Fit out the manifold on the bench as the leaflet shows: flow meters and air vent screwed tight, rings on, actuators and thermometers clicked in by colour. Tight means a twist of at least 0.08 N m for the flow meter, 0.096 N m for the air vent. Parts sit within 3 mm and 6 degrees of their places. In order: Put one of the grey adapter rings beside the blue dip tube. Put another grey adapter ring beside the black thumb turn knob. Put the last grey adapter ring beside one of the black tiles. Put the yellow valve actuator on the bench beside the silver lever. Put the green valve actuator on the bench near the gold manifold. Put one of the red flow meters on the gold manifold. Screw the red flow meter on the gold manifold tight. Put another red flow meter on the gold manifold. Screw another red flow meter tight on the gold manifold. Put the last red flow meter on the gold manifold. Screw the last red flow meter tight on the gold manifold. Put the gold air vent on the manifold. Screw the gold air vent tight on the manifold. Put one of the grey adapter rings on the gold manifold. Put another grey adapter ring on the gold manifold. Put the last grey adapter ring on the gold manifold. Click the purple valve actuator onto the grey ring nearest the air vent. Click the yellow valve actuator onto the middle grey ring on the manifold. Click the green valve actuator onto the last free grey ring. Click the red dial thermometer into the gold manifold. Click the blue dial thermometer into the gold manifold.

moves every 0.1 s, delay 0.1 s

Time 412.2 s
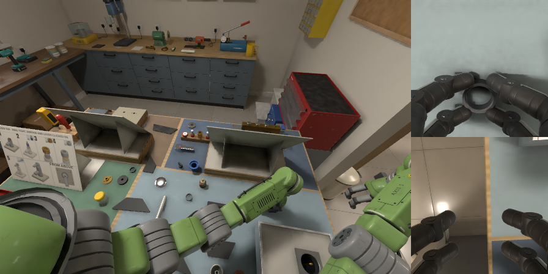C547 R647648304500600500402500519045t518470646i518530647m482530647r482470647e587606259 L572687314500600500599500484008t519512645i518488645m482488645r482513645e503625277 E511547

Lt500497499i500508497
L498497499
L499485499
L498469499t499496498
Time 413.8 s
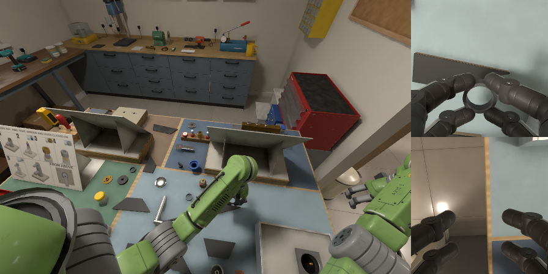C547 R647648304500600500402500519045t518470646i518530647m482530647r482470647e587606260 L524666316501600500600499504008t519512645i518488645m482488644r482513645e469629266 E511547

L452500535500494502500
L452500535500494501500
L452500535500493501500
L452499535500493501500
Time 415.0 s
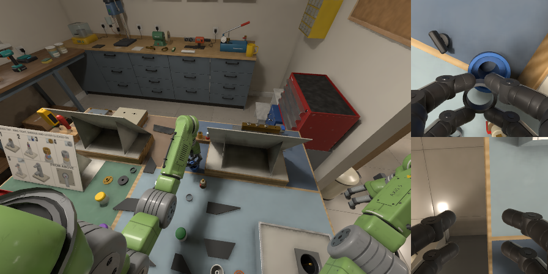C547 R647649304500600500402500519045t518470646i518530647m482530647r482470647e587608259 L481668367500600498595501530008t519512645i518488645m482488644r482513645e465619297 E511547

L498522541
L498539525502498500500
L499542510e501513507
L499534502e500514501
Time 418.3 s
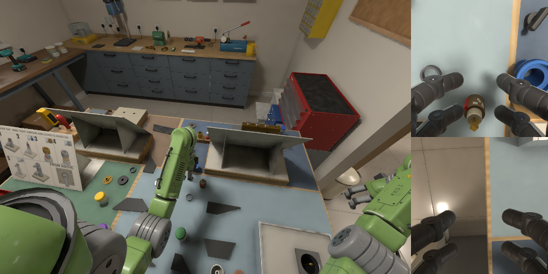C547 R647648304500600500402500519045t518470646i518530647m482530647r482470647e587607260 L480665339500600502504498600031t518524647i518476646m482476647r482524647e460630269 E511547

L498507453498459500500
L499517467498473500500
L499524481498488500500
L499519492
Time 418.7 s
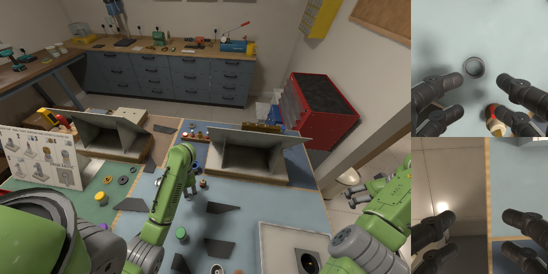C547 R647648304500600500402500519045t518470646i518530647m482530647r482470647e588607260 L480671325500600501465499594031t518524647i518476646m482476647r482524647e457636257 E511547

Le496483490
hold
hold
L498511497
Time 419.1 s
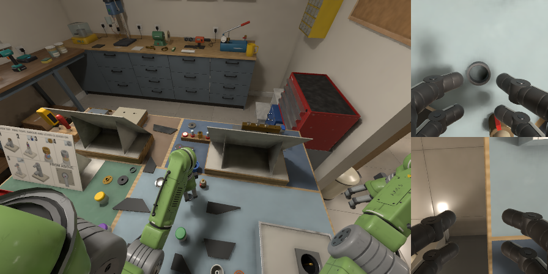C547 R647648304500600500402500519045t518470646i518530647m482530647r482470647e587607259 L480673324500600500464500593031t518524647i518476646m482476647r482524647e456637256 E511547

L497523497e498510493
L497530498
L497530498
L498523498
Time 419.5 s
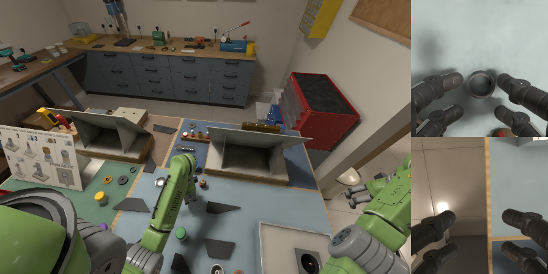C547 R647648304500600500402500519045t518470646i518530647m482530647r482470647e588607260 L480684324499600499464500593031t518524647i518476646m482476647r482524647e456641254 E511547

L499515498501500499500
L499507499
hold
hold
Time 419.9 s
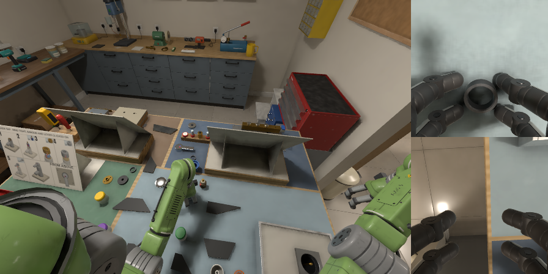C547 R647648304500600500402500519045t518470646i518530647m482530647r482470647e588607260 L480687324500600500464500593031t518524647i518476646m482476647r482524647e455643253 E511547

hold
Lt500497500i500502500m500503500r500497500
Lt500491500i500508500m500508500r500492500
Lt500488500i500511500m500512500r500488500
Lt500494500i500505500m500506500r500495500
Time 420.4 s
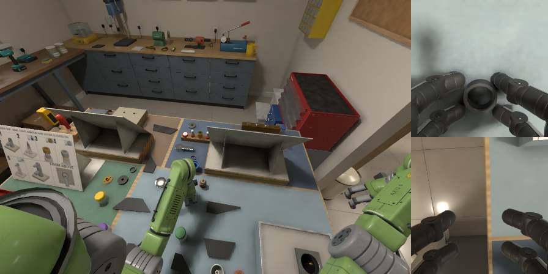C547 R647648304500600500402500519045t518470646i518530647m482530647r482470647e588607260 L480687324500600501465499593020t518517647i518482646m482482647r482518647e455643253 E511547

Lt500495498i500506498m500507498r500493498
Lt500493497i500509496m500510496r500490496
L499500498t500491496i500512495m500513495r500487495
L499487499r500490496
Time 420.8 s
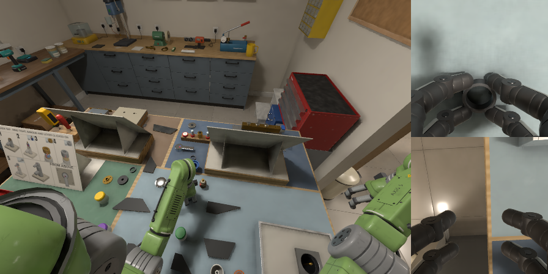C547 R647648304500600500402500519045t518470646i518530647m482530647r482470647e587607260 L480687324500600500465500593009t519513646i518488645m482486646r482512645e455643253 E511547

L498471500i500508497
L496456506500499500500i500507498r500493497
L493451514500495500500
L489460526500481500500
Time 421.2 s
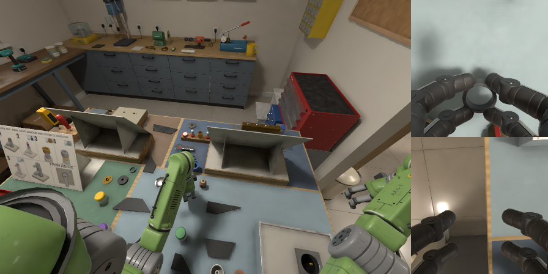C547 R647648304500600500402500519045t518470646i518530647m482530647r482470647e588607260 L478672326500600501462500592009t519513645i518487645m482487645r482512645e456636257 E511547

L485476535499467500500
L481490544499459500500
L479496550500458500500
L478499553501457500500
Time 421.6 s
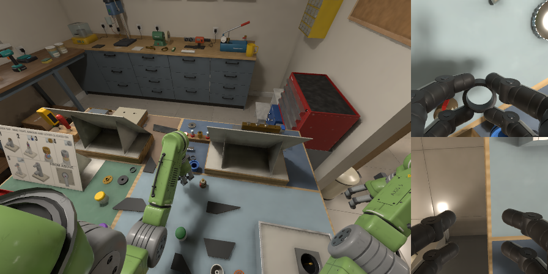C547 R647648304500600500402500519045t518470646i518530647m482530647r482470647e587607260 L471666343500600499421501561010t519513645i518487645m482487645r482513645e458631273 E511547

L478500552501457500500
L478500551501457501500
L478499551501457501500
L479502549501458500500
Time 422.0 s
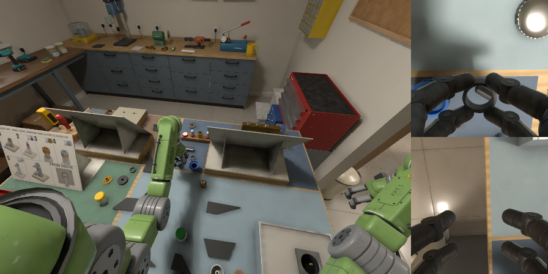C547 R647648304500600500402500519045t518470646i518530647m482530647r482470647e587607259 L463666365500600499400500505009t519513645i518487645m482487645r482513645e457631293 E511547

L481508544502460500500i500509497r500491497
L486525532502472501500
L491540519502487500500
L496542507502496500500
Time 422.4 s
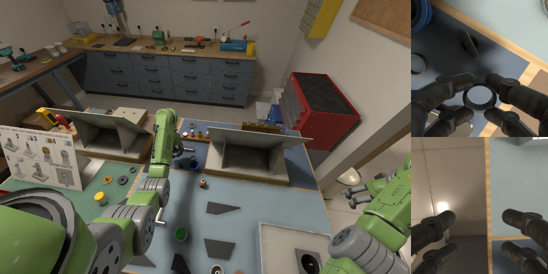C547 R647648303500600500402500519045t518470646i518530647m482530647r482470647e587607259 L457676379500600499406499465009t519513645i518488645m482487645r482513646e455630304 E511547

L499533501
L500523499502500500500
L501516498
L500508499
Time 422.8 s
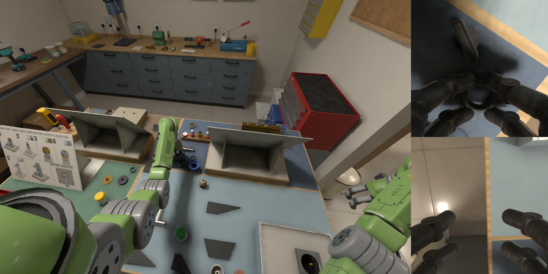C547 R647648303500600500402500519045t518470646i518530647m482530647r482470647e587607259 L456686380500600500407500464009t519513645i518488645m482487645r482513646e455632303 E511547

hold
L499500499
hold
Lm500509496r500490496
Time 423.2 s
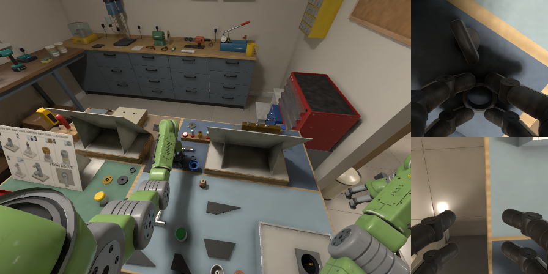C547 R647648304500600500402500519045t518470646i518530647m482530647r482470647e587607259 L456687380500600500407500464009t519513645i518488645m482487645r482513645e455632302 E511547

Lt499498499i500504498m500505498r500495498
Lt499505500i500495500m500496500r500504500
Lt499510501i500489501m500490501r500510501
Lt499511501i500488501m500489501r500511501
Lt500510501i500490501m500489501r500511501
Lt500507501i500494501m500492501r500509501
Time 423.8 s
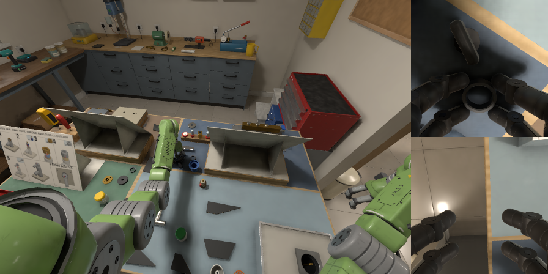C547 R647648304500600500402500519045t518470646i518530647m482530647r482470647e587607259 L456687380500600500407500464028t518522646i518478646m482479646r482520646e455632302 E511547

Li500496501m500494501r500507501
L499498499t500501500i500499500m500499500r500501500
L499487499t500491498i500511497m500512497r500487497
L498471499t500482494i500524491m500525491r500474491
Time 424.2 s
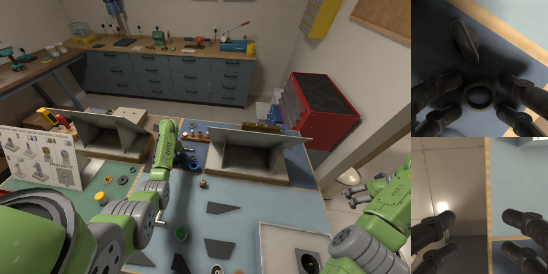C547 R647648304500600500402500519045t518470646i518530647m482530647r482470647e587607259 L456687380500600500407500464036t518527647i518475646m482474646r482526646e455632302 E511547

L494457498t500475490i500534485m500535484r500465484
L486452495500501500500t500505502i500492503m500492503r500508503
L471461491499506500500
L457474487499512500500
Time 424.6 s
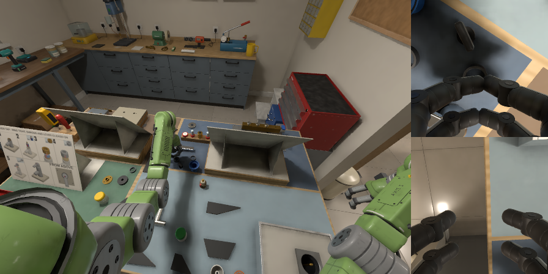C547 R647648303500600500402500519045t518470646i518530647m482530647r482470647e587607259 L453670378500600501406500465005t518513643i518492642m482490642r482509642e453629303 E511547

L448488484499515500500
L445496483499515500500
L444500483499514500500
L445500483500513500500
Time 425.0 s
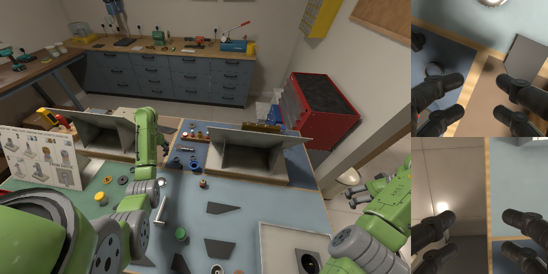C547 R647648304500600500402500519045t518470646i518530647m482530647r482470647e588607259 L432666372500600500401500485031t518523647i518476647m482476647r482523647e444629300 E511547

L445500483500513500500
L446500483500513501500
L446501483500514501500
L449504484500513501500
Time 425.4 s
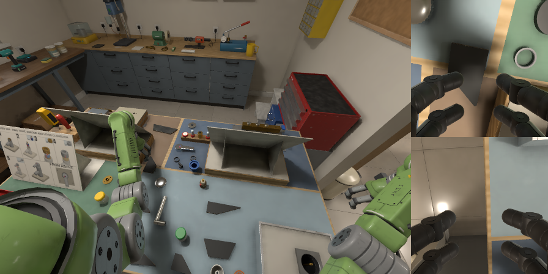C547 R647648304500600500402500519045t518470646i518530647m482530647r482470647e588607259 L410666365500600501400500504031t518524647i518476647m482476647r482523647e435628297 E511547

L463514488500509500500
L479522493500505501500
L492517497500502501500
hold
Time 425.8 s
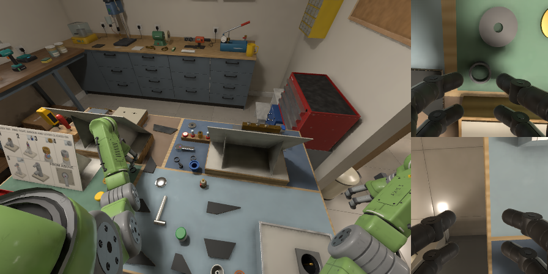C547 R647648304500600500402500519045t518470646i518530647m482530647r482470647e588607259 L397672361501600500401501516031t518524647i518476647m482476647r482523647e431630295 E511547

hold
hold
hold
hold
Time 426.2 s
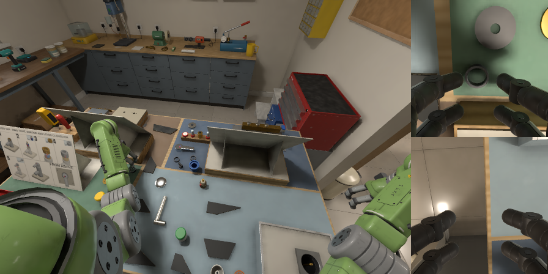C547 R647648304500600500402500519045t518470646i518530647m482530647r482470647e588607259 L396673361500600500401500516031t518524647i518476647m482476647r482523647e431630295 E511547

L501511499
L502523499
L503530498
L502528499
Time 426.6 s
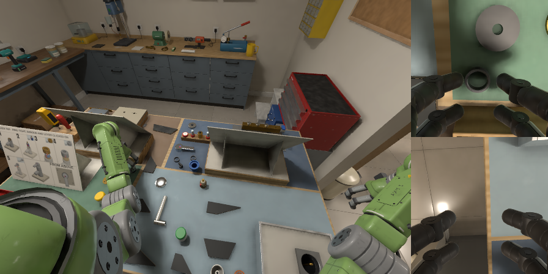C547 R647648304500600500402500519045t518470646i518530647m482530647r482470647e588607259 L397679361500600500401500516031t518524647i518476647m482476647r482523647e432632294 E511547

L501522499
L501514499
L500507498
hold
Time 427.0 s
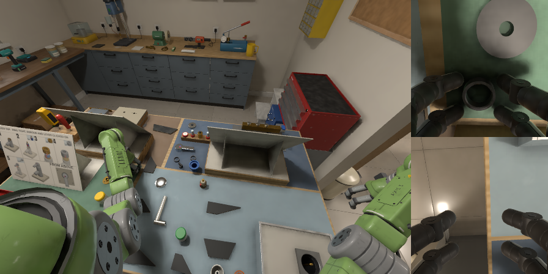C547 R647648304500600500402500519045t518470646i518530647m482530647r482470647e588607259 L398687361500600500401500516031t518524647i518476647m482476647r482523647e433634293 E511547

Lr500501500
hold
Lt500497500i500503500m500503500r500497500
Lt500491500i500508500m500509500r500491500
Lt500488500i500512500m500512500r500488500
